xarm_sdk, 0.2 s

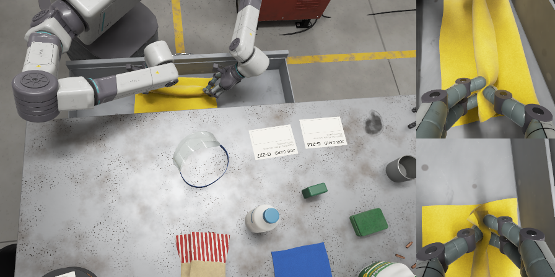R 391 -149 57, -28 -15 -95, -66 75 7, 0, tips 0 -9 144, 12 5 147, -12 6 145. L 589 0 58, -45 -40 -80, -52 84 -13, 0, tips 0 6 143, 12 -8 146, -12 -10 145. Camera 884 -501 1154, -15 30 -94, 78 63 8
right.set_servo_cartesian([391.5, -149.4, 57.3, 175.5, -18.2, -137.2])
right.set_gripper_position(0)
right.move_thumb(0.0, -8.6, 143.8)
right.move_index(11.5, 4.9, 147.2)
right.move_middle(-11.5, 5.7, 145.4)
left.set_servo_cartesian([588.7, 0.3, 57.7, -170.6, -35.7, -153.9])
left.set_gripper_position(0)
left.move_thumb(0.0, 5.6, 143.0)
left.move_index(11.5, -7.6, 146.1)
left.move_middle(-11.5, -10.5, 145.3)

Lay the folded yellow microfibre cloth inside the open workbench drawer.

right.set_servo_cartesian([396.2, -154.7, 38.0, 175.7, -18.1, -137.2])
right.move_thumb(0.0, 12.0, 131.4)
right.move_index(11.5, -14.6, 135.6)
right.move_middle(-11.5, -11.0, 136.9)
left.set_servo_cartesian([593.7, -4.5, 38.3, -170.6, -35.6, -153.7])
left.set_gripper_position(2)
left.move_thumb(0.0, -1.3, 140.1)
left.move_index(11.5, 1.9, 141.2)
left.move_middle(-11.5, 5.1, 137.5)
